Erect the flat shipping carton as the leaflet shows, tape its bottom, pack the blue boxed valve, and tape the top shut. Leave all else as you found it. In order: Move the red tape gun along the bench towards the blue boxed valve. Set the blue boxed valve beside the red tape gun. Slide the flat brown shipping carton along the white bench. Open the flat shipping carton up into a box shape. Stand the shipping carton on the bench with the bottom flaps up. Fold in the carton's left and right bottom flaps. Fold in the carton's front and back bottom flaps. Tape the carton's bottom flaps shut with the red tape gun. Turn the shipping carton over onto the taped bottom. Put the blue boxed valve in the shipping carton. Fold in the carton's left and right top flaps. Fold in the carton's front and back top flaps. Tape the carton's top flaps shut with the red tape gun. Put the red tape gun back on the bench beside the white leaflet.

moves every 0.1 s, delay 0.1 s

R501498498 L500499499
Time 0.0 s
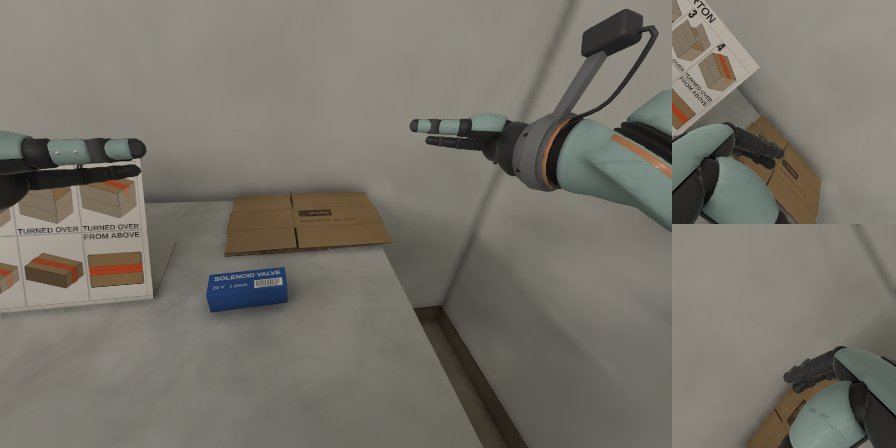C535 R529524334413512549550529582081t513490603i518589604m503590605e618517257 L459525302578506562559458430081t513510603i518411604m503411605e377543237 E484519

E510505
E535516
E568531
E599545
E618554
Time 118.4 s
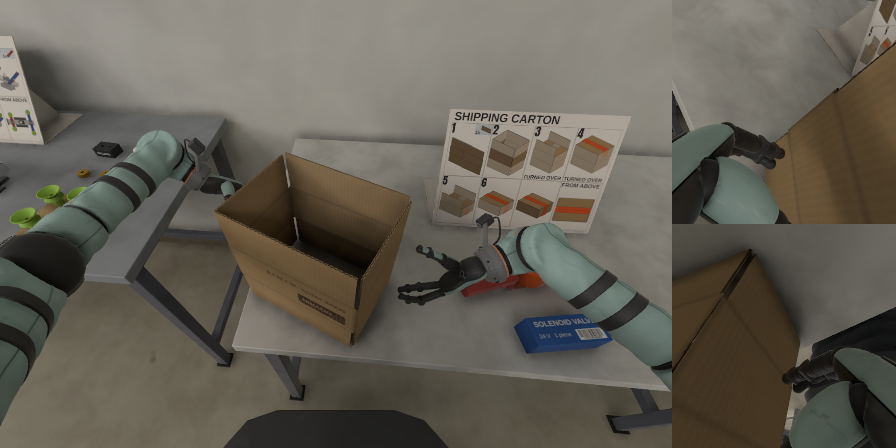C551 R534611313402482504482594470081t513490603i518587605m503590605e617594253 L453615352560539430457442431081t513511603i518412605m504411606e406577294 E500545

R512484508525489493500e501494508 L498491498510508498500
R511485507525489493500e499496508 L498491498510508498500
R511485507525488493500 L497492498511509497500
R510486507524486494500 L497492498511509497500
R508487506524486494500 L498492498510508498500
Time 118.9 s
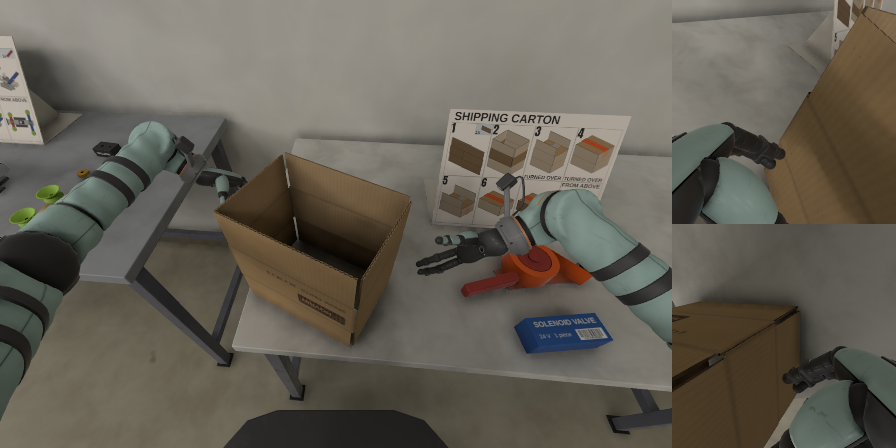C551 R540604317402498480495599512081t513489603i518588605m503590605e618589257 L451612352552550430445457428081t513510603i518412605m504411606e405577293 E500545

R507487505523485494500 L497492497510508498500
R507487504523484495500e495500509 L497492497510508498500
R506489503523484496500 L497492497510508498500
R504489502523484496500 L497492497511509498500
R503490501522483496500 L497492498511509498500
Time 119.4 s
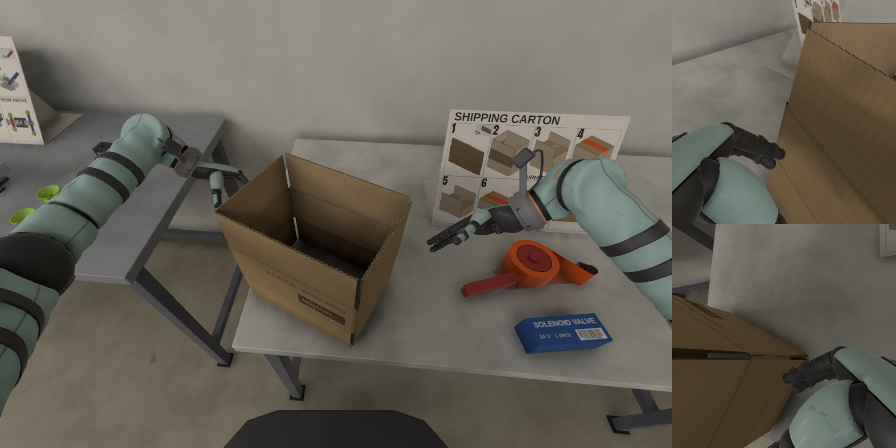C551 R545598320413523457495584554081t513489603i518588605m503590605e617588261 L450609351543562434432474431081t513511603i518412605m504411606e403576292 E500545

R502491500522483497500 L497492498510508498500
R501492500522483498500e492509505 L497492498510508498500
R500493498522483498500e491511504 L497492497511508498500
R499494496523483499500e491511502 L498492497511508498500
R499494495523483499500e490512501 L498491497510508498500
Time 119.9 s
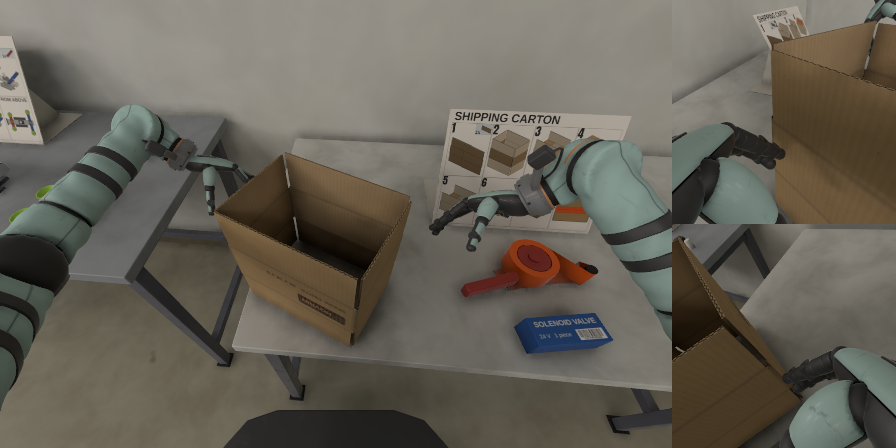C551 R547594320433552447474551582081t513489603i518588605m503590605e614590263 L447605351535574443420492441081t513511603i518412605m504411606e401576291 E500545

R498495494522483500500 L497492497510508499500
R496497494522483500500 L497492497511508499500
R495498492523483500500 L497492497511509498500
R495499491524484501500e484520494 L497492498510509498500
R494499491524485502500e481523492 L497492498510508498500
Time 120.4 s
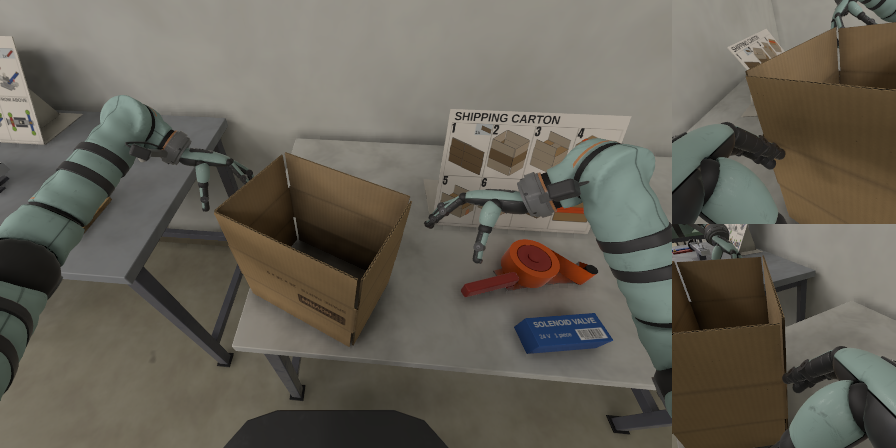C551 R546594318450575456446513583081t513489603i518588605m503590605e609598262 L446602350529584455411505454081t513511603i518412605m504411606e400576290 E500545

R493500490524485502500e481522491 L497493497511508499500
R493501488524486502500e480523489 L497493497511508499500
R493502487525487502500e477524487 L497492497511508498500
R492503487526488502500e474524485 L497492497511508498500
R491503487526489502500e472523483 L497492497510508499500
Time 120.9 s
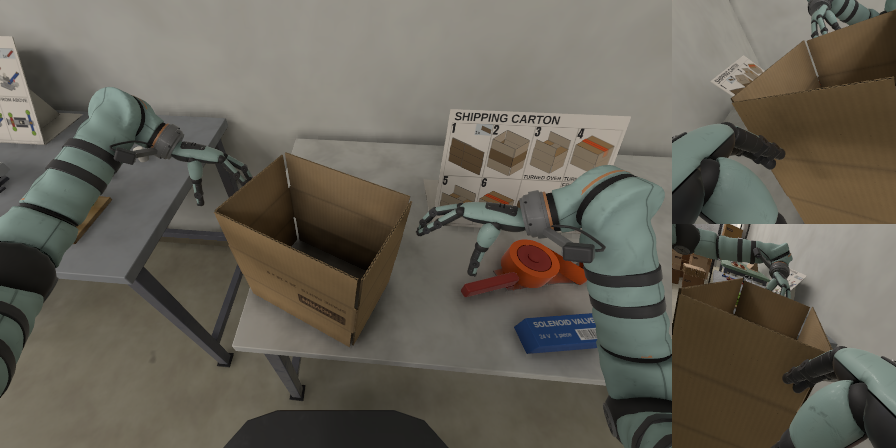C551 R543595313456588484426474562081t513489603i518588605m503590605e598611256 L444598350525592469406516471081t513511603i518412605m504411606e399577289 E500545

R491503486526490502500e469522480 L497493497509508499500
R491504486526490502500e466521478 L498494497508507499500
R491505487524492502500 L498494497508506499500
R493504488521494501500 L498494498508505499500
R495502492515497500500e485507485 L499496498505504500500
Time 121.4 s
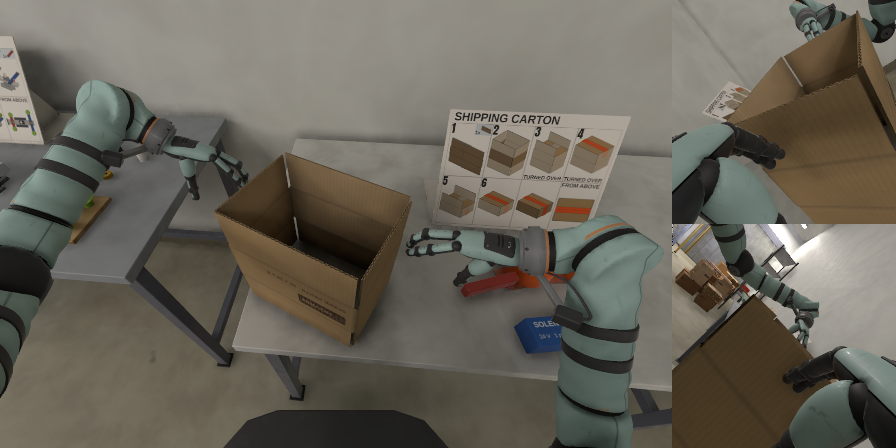C551 R538598308452585520419448528081t513489603i518588605m503590605e580623244 L442595350524596482403522488081t513511603i518412605m504411606e398577288 E500545

R498500497506499500500 L500497499502502500500
hold
hold
R499499500 L503499497
R487499507499498498500 L514500487500499500500
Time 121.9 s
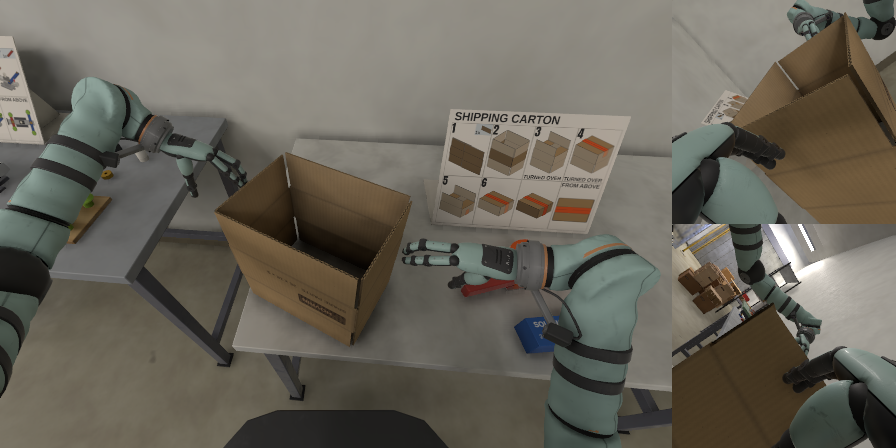C551 R536598306451582529419445518081t513489603i518588605m503590605e576625240 L442595350524596486403523492081t513511603i518412605m504411606e397577288 E500545

R476499514497497495500e504494524 L525501478500498500500
R473502516496498493500e504493527 L528505478500498500500
R475506515496499492500 L528510480501499501500
R478510513494500489500 L525516484501499502500i501497499
R482513510493500487500 L520519487502500504500
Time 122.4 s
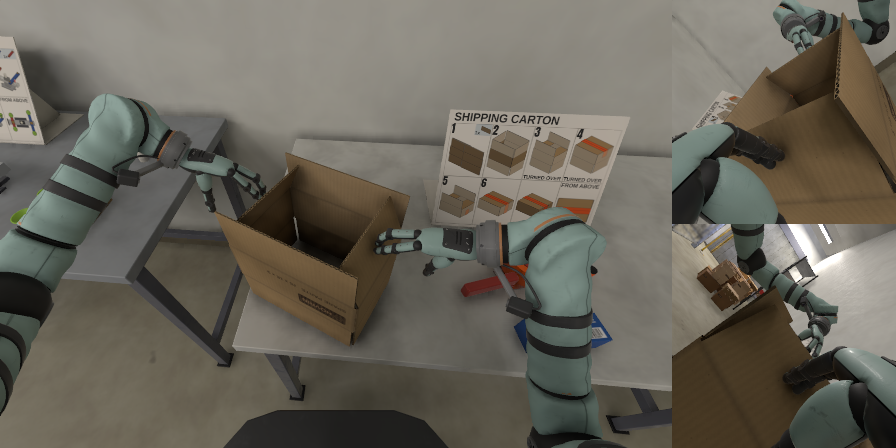C551 R525600313458588523413454518081t513489603i518588605m504588605e577622251 L454597341523597488403522490081t513511603i517413605m504411606e396585284 E500545

R488515506493500486500m500503500 L514520491503501506500i502496499
R493516503492500485500e505491519 L509521495503501507500
R497514501492500485500e507489519 L503520497504500508500i500499500
R501512499492500485500m500501501e511486520 L499517499505500510500i499501500
R503509498492500485500e514483521 L498513501505500512500m500499500
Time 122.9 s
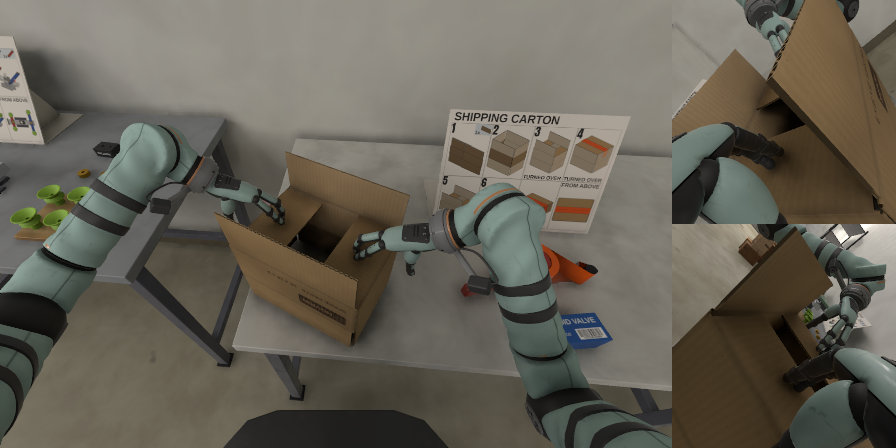C551 R520609316483598509404481523081t513489603i518588605m503591605e579617263 L460608338513599494401513490081t513511603i518410604m503410605e398591281 E500545

R504506497492500485500e515480523 L497510502506500513500
R506503496491500485500i500499500m500499500e514477525 L495506502507500514500m500501500
R507501496491500485500m501498500e513475526 L494503502508500516500
R507498496492499484500m501497500e512472526 L493501503508500517500i500496499m499504501
R508497495492499484500i501496502m501496501 L492499504508500516500
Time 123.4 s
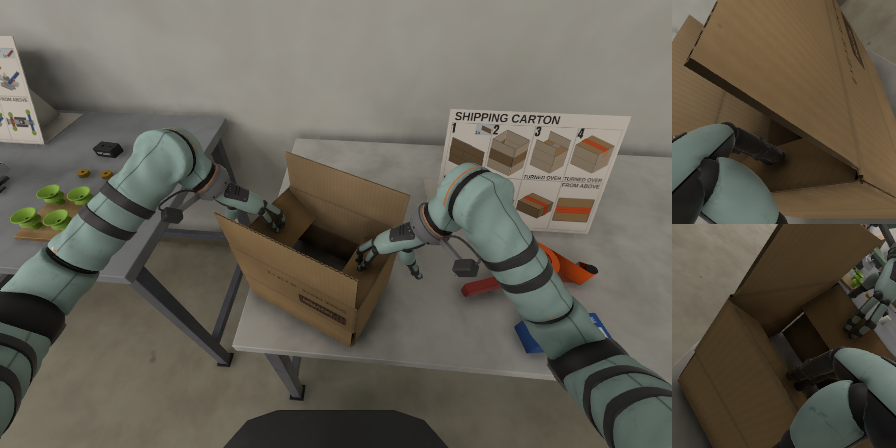C551 R523612314511599493404512524081t513489603i517592603m503593605e587606275 L457612339489599507401490491081t513511603i517414605m505406604e398589281 E500545

R508497494492500485500 L492498504508500516500i500497499m498507502
R508497494492500487500i501495502m500496501 L492498504508499515500i500498499m497509502
R506497496495500492500i501494502 L493498502505499509500m497510502
R503497498498500497500i501493502m500495500 L496498501502499504500m497511502
Ri501493502 Li500499500m497512502
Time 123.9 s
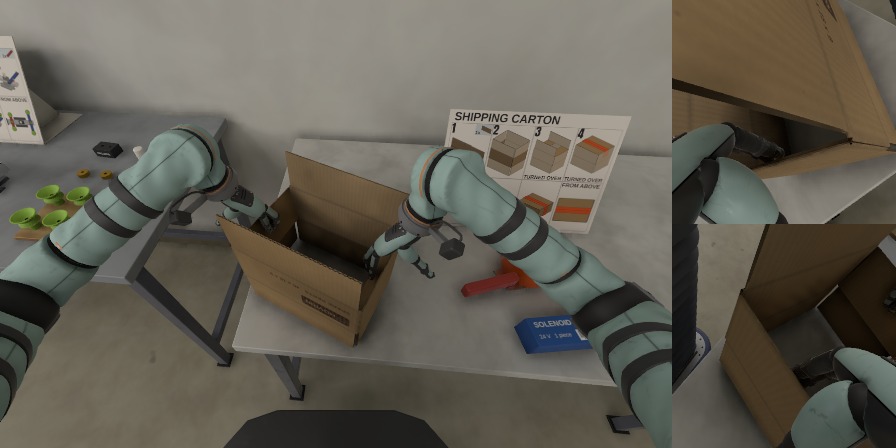C551 R527611312535592481410539520081t513489603i517592603m504591605e591591285 L453612341466592520406468488081t513511603i518411604m505405604e397585283 E500545

Ri501493503m500496500
Ri501493503 Lm497511502
R501499498m500497501
R499499499501499503500i501492503 L500498499499499498500m498510502
R495498501504499509500i501492503 L504497496496499492500m498510502
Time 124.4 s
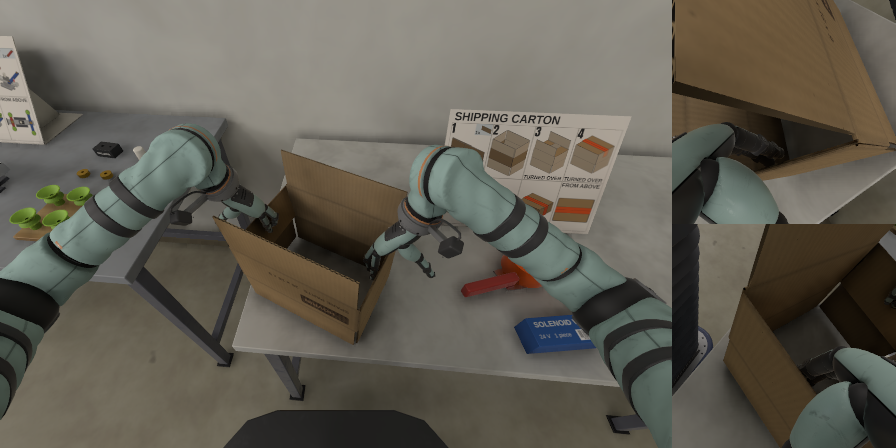C551 R527611312536591480410539521081t513490603i517591604m504590605e591591286 L453612341465591520406467488081t513511603i518411604m503409605e397585284 E500545

R492496502507499513500i501493502e491527483 L507496495493499487500m498509501e502507497
R492494502508500515500 L508493495492500486500m499506500e503507498
R492491502509500516500i501496501m500502499 L507489495492500486500
R494487502509500516500i501498501 L506486496492499486500m500502500
R496483502509499515500 L504482497492499487500m500499500
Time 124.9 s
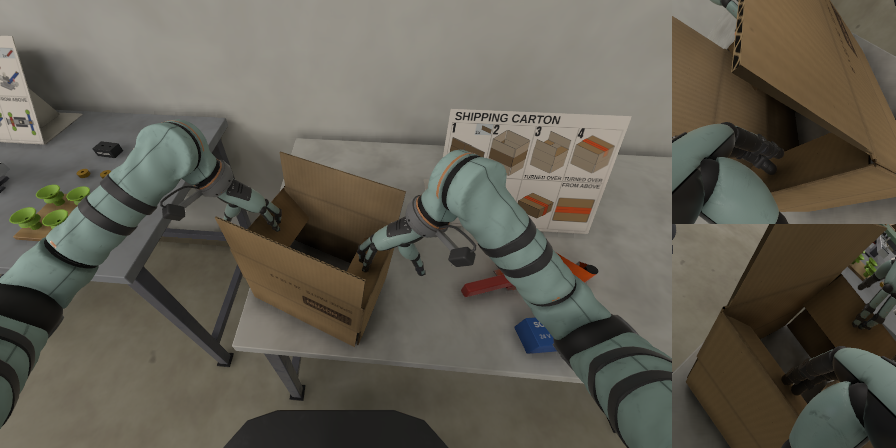C551 R523609314513599492404515524081t513489603i518585606m504587606e587603278 L457609339486599508401487491081t513511603i518411604m502417606e398587283 E500545

R496479501509499515500i500502499 L503477497493500487500m501497500
R497476501508500514500i499504498m500501500e490511491 L503473497494500488500m501494499
R499472501507500513500i499505498e492505497 L502470496494500490500m501494499
R500469502506500511500i499504499e496498504 L501467495495500491500m501496499
R500466504504501507500e499490513 L501466494497501493500
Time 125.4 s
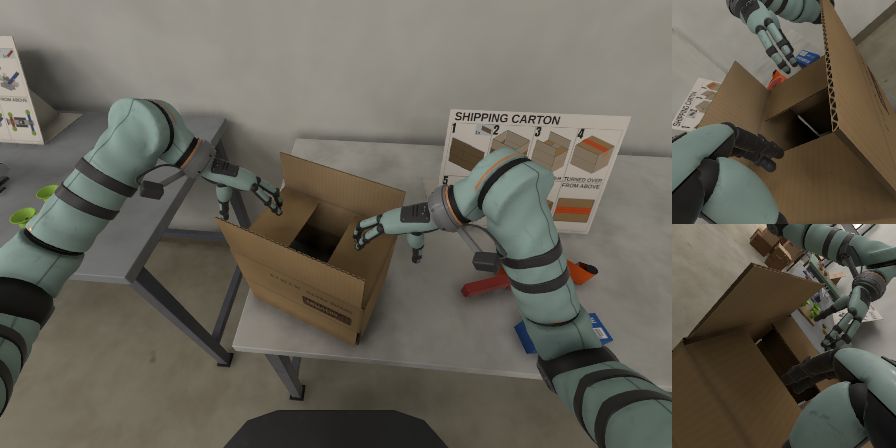C551 R520597316486599508404484523081t513489603i518587604m504590605e583609273 L460597337509599495401509491081t513511603i518411604m503413606e396583284 E500545

R499466508502502504500e501483520 L501466491499502496500
R497469514501502501500e500478525 L502468485502504499500
R495473520500504498500e497475527 L504473480505506500500
R493480525499506497500e492476525 L506481475507509500500
R491486529499507496500e487479522 L508488471509511501500
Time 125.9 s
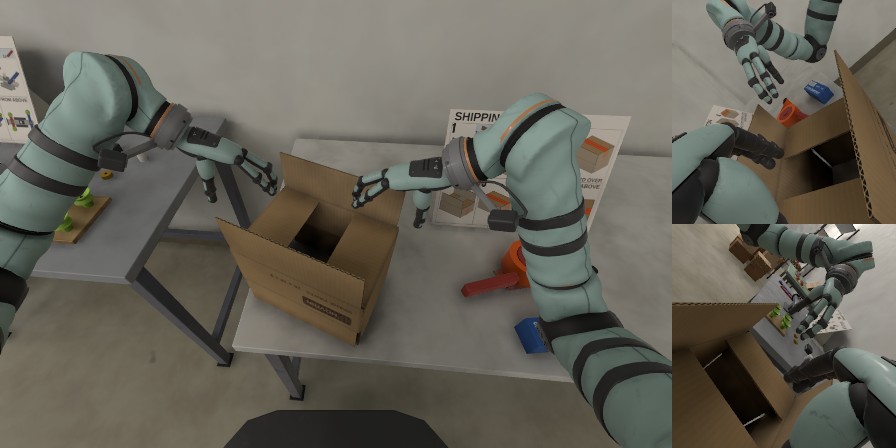C551 R518580324481597512406478526081t513489603i518589604m504590605e583599284 L461580331515599496401515497081t513511603i518411604m503411605e392576285 E500545

R488491532499508495500e483481521 L510493468510512501500
R487494534499508494500e480481520 L510495466511513501500
R487494534499508494500e478481518 L510496466511513502500
R488494533499509494500e477481516 L511496467510513502500
R488497531499509495500 L511498469510513501500
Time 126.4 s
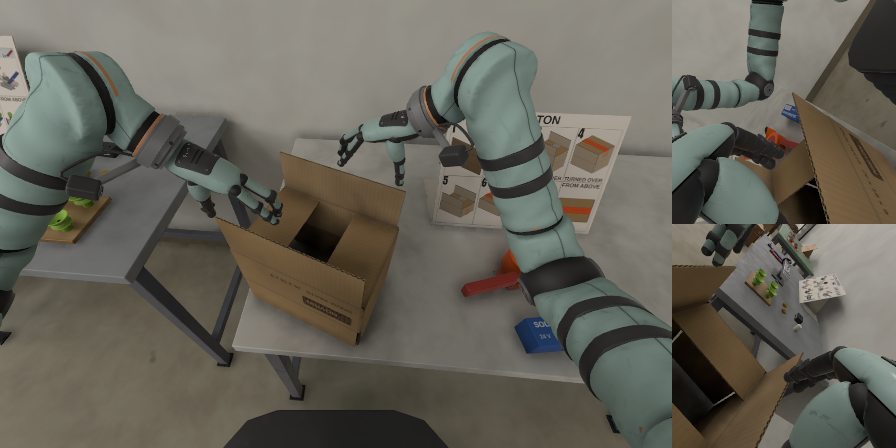C551 R513576340491599510409488539081t513489603i518589604m504590605e574586296 L466576316514598511403512519081t513511603i518411604m503411605e390576282 E500545

R489502528500508495500 L511503472509512501500
R490509522500506496500 L512510477507510501500e507515499
R491519514500504497500 L512519484506507500500
R493531505501503498500 L512530492503504500500
R495532498 L511531497501503501500
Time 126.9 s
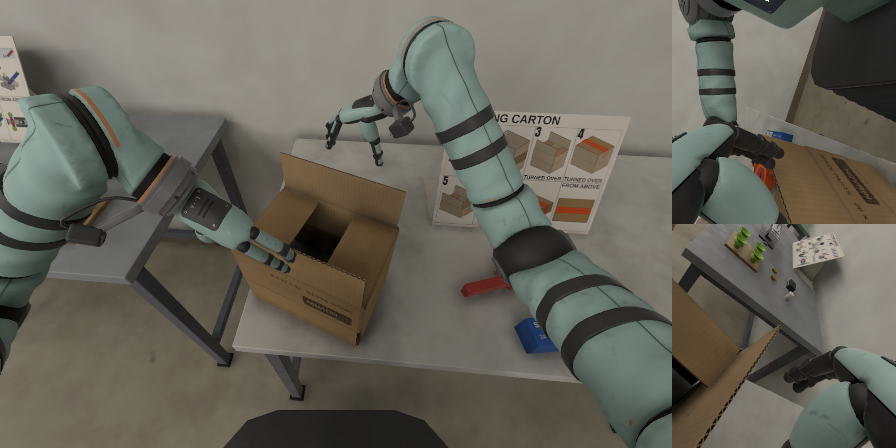C551 R507580356502600507414498552081t513489603i518589604m504590605e564581300 L472580301516595526409504542081t513511603i518411604m503411605e392583281 E500545

R499517497 L506517499
L502503499501500500500
hold
R500498498
hold
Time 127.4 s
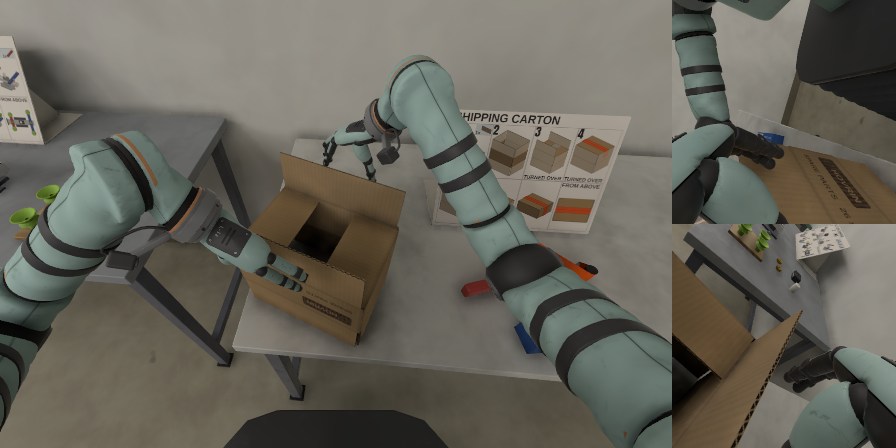C551 R505589356503600508415498553081t513489603i518589604m504590605e564587297 L475589301516595527410502544081t513511603i518411604m503411605e395589278 E500545

hold
hold
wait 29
R495499487500499500500 L510499509504499498500e513510504
R489500475501498499500e496510495 L519499519508497496500
R489501472502498499500 L521501522511497494500
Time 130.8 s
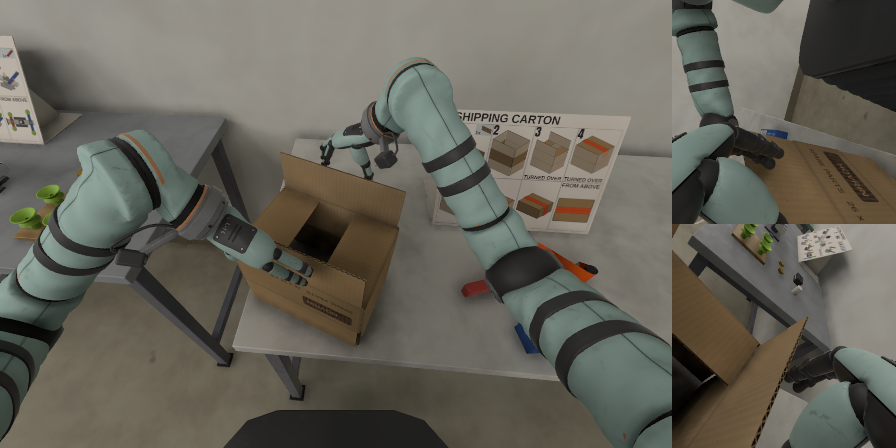C551 R503589352504600509414498552081t513489603i518589604m504590605e564588297 L478589304517593531410503543081t513511603i518411604m504411605e397591279 E500545

R490503473502498499500 L520504521513498493500
R492507474502499499500 L518508518514499493500
R493510476502500499500t508499501 L517512517515499493500m497500501
R494514478502500499500t510499501 L516516514516498492500
R496516480502500499500t512499500 L515518511516498492500t498499500m496501501e533538466
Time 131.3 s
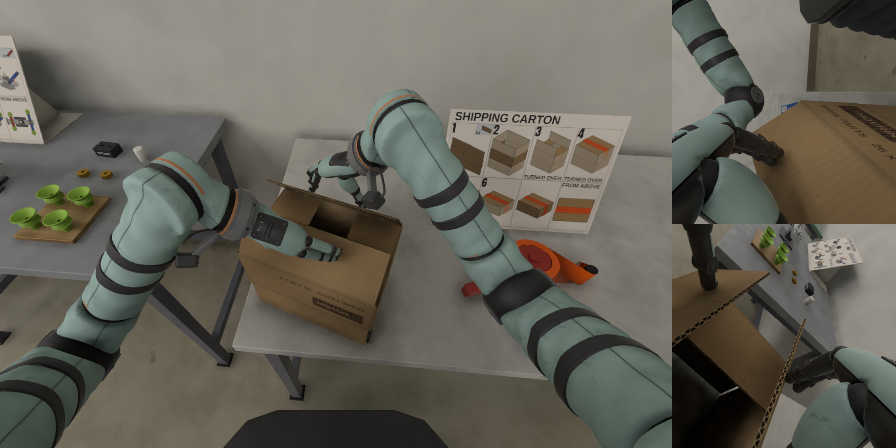C551 R499593340506599514413498549081t506490602i517589604m504590605e564594293 L488593316529580553409504542081t515512603i518411604m506410605e411604276 E500545

R499517485502500499500t512499500i502500500 L514518508514499492500t498497501m496501500e532534463
R501517491502500499500t512500500 L513517506512498492500t497494502m497501500e529528462
R503515498502501499500t511501500 L512514505509496491500t498492503m500501500e526522465
R505512503t508502501i502501500 L512510504506494491500t500491503m502500500e518515471
R506509508501500500500 L511506504504491492500t503491503e510509480
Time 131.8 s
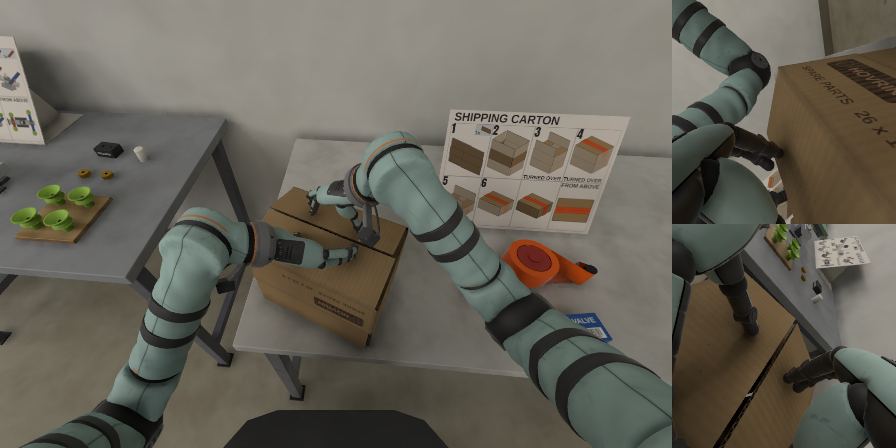C551 R499602336508598518413498549081t515488602i518588605m504590605e566602287 L495601321536561571408510538081t508515601i518410604m502411605e426621258 E500545

R507506511 L510502504501488494500t505490504e507506486
R507504510t503503500 L509501505500486496500t508491504e507504491
R506502509t500503500i499500500 L508501505500485497500t510492503e508503493
R505501507t498504501 L506502505500485500500t511493503e509503495
R504500506t496505501 L504503505500485503500t512495502e509501498
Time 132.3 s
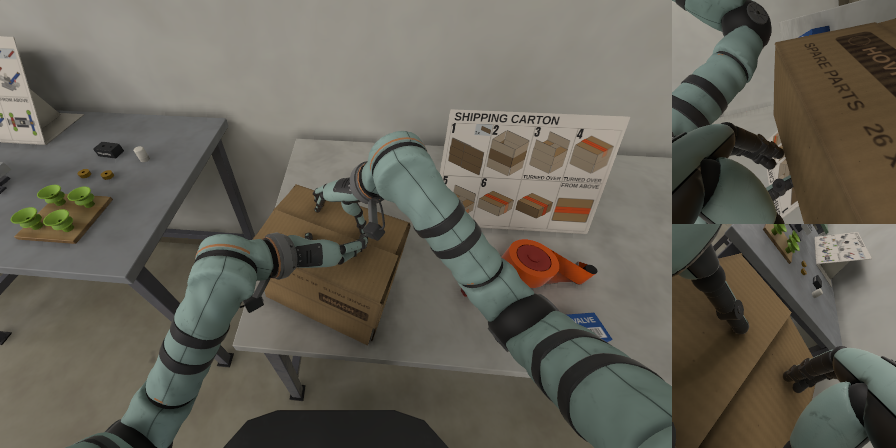C551 R501604340509598519413498549081t523487601i519589604m504590605e567602287 L498603324521557580402515515081t506508603i518411604m504411605e431624251 E500545

R503500505t495506502i499500500 L504506504500486506500t513497502e508500502
R502500503t495506501 L504507503500488507500t513498501e507500505
Rt493506501 L502505502500493505500t514499501e504500504
Rt497504500 Lt513500501e501500500
Rt497500501 L501502499500499500500t512500500i502502501
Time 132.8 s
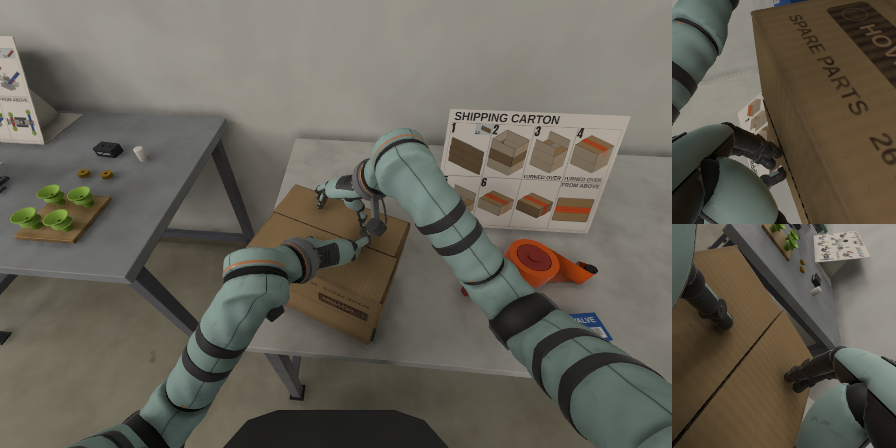C551 R502604342508598519413498549081t516494603i518589604m504590605e567602287 L499605326499557582400505496081t512507604i516409604m504411605e435624252 E500545

Rt498496501 Lt511500500
Rt496496500 Lt511500500
R501499500t499497500 L500502500t511500500i503502501
Rt499498499
R503495501t500499500 Lt511500500i503502501
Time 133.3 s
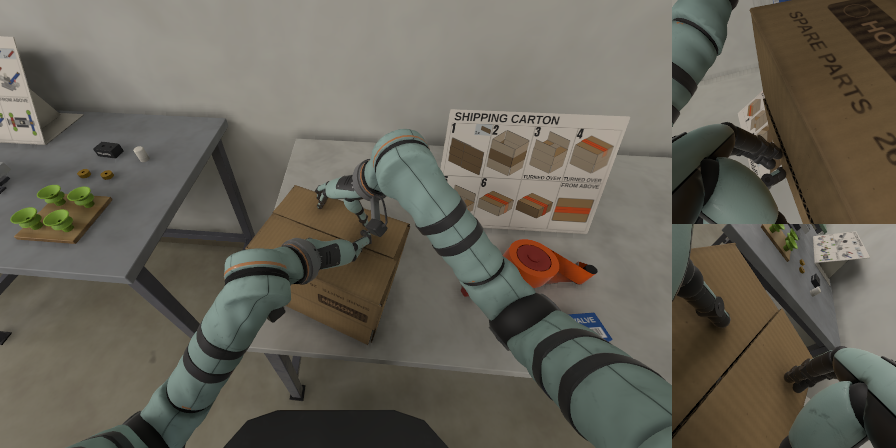C551 R502604342508598519413498549081t513490603i518589604m504590605e567602287 L499605326499557583400505496081t513509604i517410604m504411605e435624252 E500545

R509484505
R515474510500499500500e505486511 Lt511500500
R518470512e506483513 Lt511501499
R521474509500500499500m500499500 Lt510501499
R528488501501504497500t500507502i500495502m500497501
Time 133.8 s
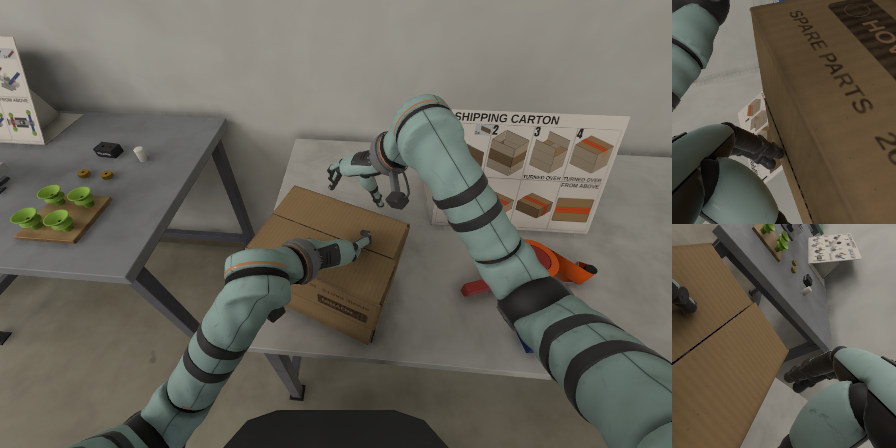C551 R509593347508598519413498548081t512490603i518589604m504590605e569596291 L499605326499557582400505496081t513510603i518411604m504411605e435624252 E500545

R538501493502508494500t500503501i500497501m500496500 Lt512501499
R548507489503511493500t500504501i500495501m500495500e532508483
R554509487504513492500t500505500i500496500m500496500e533510478 Lt511501499
R556511487504514491500i500496500m500495500e534509475 L499502500
R555514487504515490500t500504500i500496500m500495500e533509472
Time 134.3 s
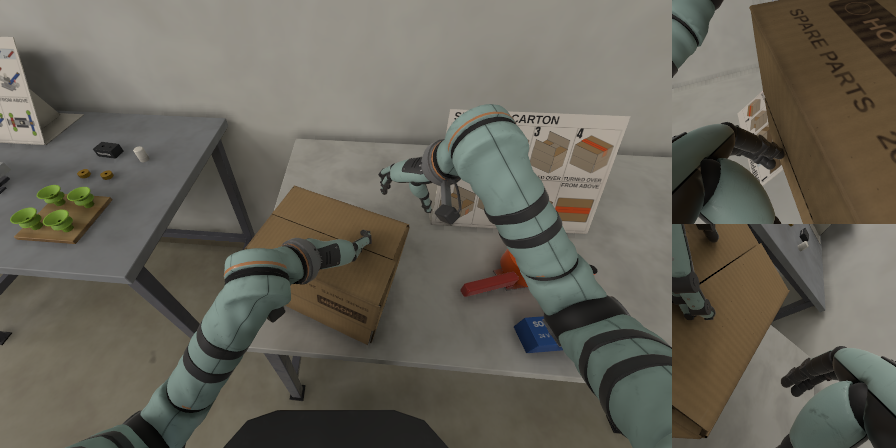C551 R535595342523595522423504564075t513496605i517583605m504584605e584597285 L499605326499557582400505496081t513511603i518411604m504411605e435624252 E500545

R552518485505516489500t500504500i500495500m500495500e529511468 Lt510500500
R550523484506517489500t500507500i500492500m500492500e524514463 Lt509499500i501500500
R546530483507518489500t500504500i500496500m500495500
R540536482508520488500t500504500i500496500m500495500 Lt507499500
R533543481509521487500t500504500i500496500m500495500 Lt506499500
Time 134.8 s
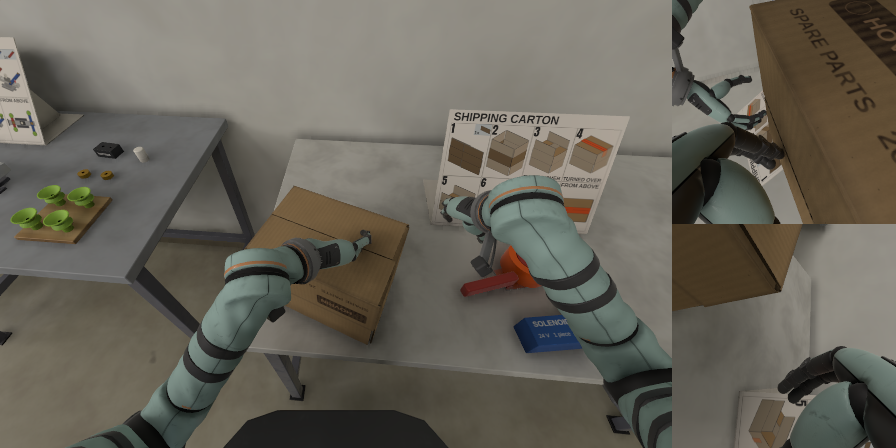C551 R563609334548585521449508586060t513503605i517575605m504575605e600604266 L499605326499557582400505496081t513511603i518412604m504411605e435624253 E500545

R525547481509520487500t500504500m500495500 Lt504498500
R517544483509517488500t500504500i500496500 Lt505498500
R510535486508513491500t500504500e498509479 Lt502498500
R504519492504507495500t500499500i501500500 Lt504498500
Rt500502500i500498500m500499500 Li502500500
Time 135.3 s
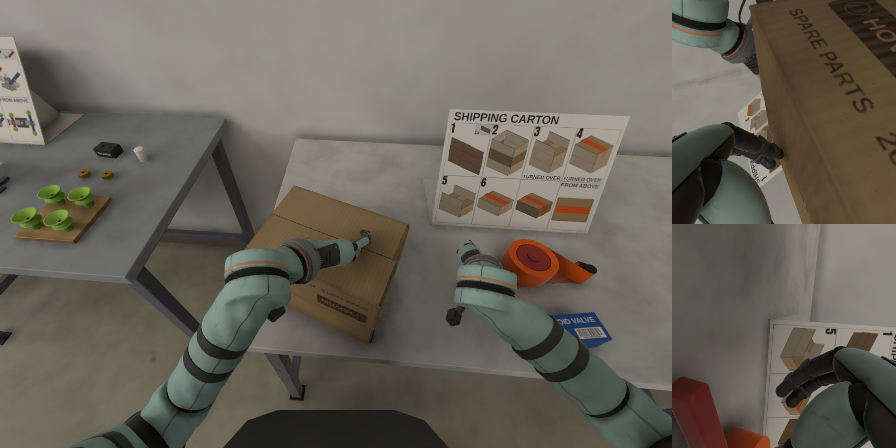C551 R575630326569571515479500598050t513508605i517570605m504570605e602612247 L499605326499557582400505496081t512511602i518411604m504411605e435624253 E500545

Rt500501500i500501500m499500500 Lt504497501
Rt500501500i500499500m499500500 Lt505497501i502499500
Rm499500500
Rm501500500
R499498500m501500500 Lt504497501
Lt503497501
R499499499 Lt505497501
R499499499
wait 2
R506508500501499500500 Lt502497500i502501500
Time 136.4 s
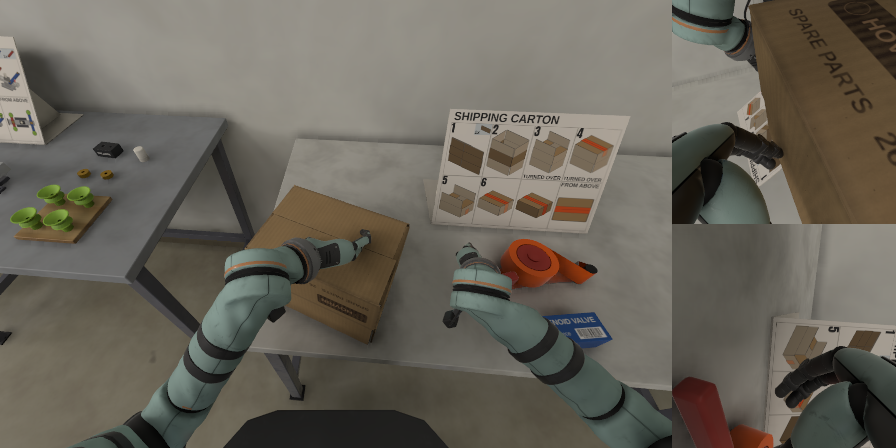C551 R575630325569571514479500598049t513509605i518569605m504570605e601612246 L499605326499557582400505495081t511510602i518410604m504411605e435624252 E500545

R515521500501498500500 Lt505497501
R517526500500497500500 Lt504497501
R515524500 Lt506497501i502502501
R512521500 Lt505497501
R509519501500499500500e507493499 Lt506497501
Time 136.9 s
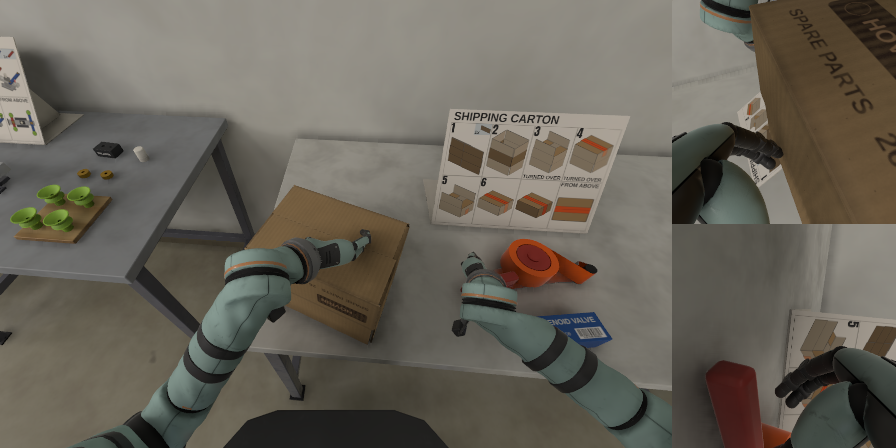C551 R581641326569571517476500597049t513509605i518569605m504570605e607608243 L499605326499557582400505495081t511510602i518410604m504411605e435624252 E500545

R505511501 Lt502496501
R502503500 Lt506497501
hold
Ri500499500m500499500
R499498499t500504500i500495500m500495500 Lt505497501
Lt506497501i501502501
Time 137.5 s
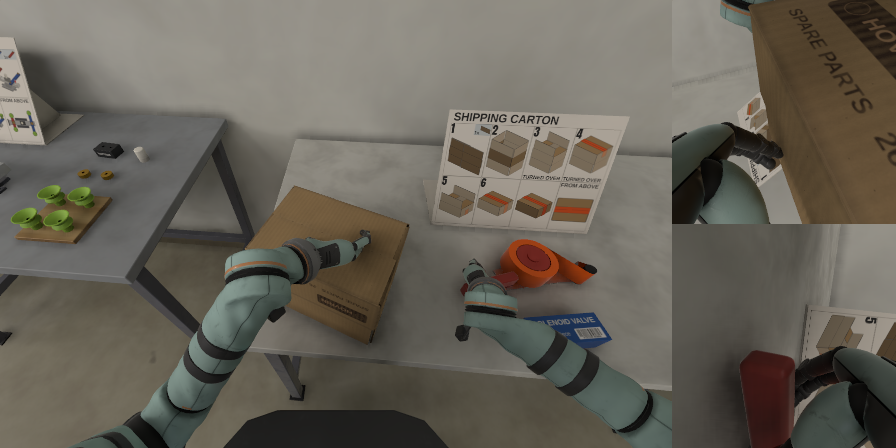C551 R584647327569571517476500597049t513509605i518569605m504570605e609606242 L499605326499557582400505495081t511509602i518410604m504411605e435624252 E500545

Rt500504500i500495500m500495500
Rt500504500i500495500m500495500 Lt505497501
Rt500504500i500495500m500495500 Lt506497501
Rt500504500i500494500m500495500
Rt500505500i500494500m500495500 Lt505497501
